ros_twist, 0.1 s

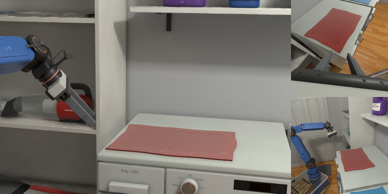R 489 -494 959, -17 -63 -76, -91 39 -12, 60. Camera -742 82 1319, 83 -52 -21, -53 -85 1

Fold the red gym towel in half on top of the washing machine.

twist: {linear: {x: -0.007, y: -0.087, z: -0.076}, angular: {x: -0.27, y: 0.28, z: 0.49}}
gripper: {position: 0.060}
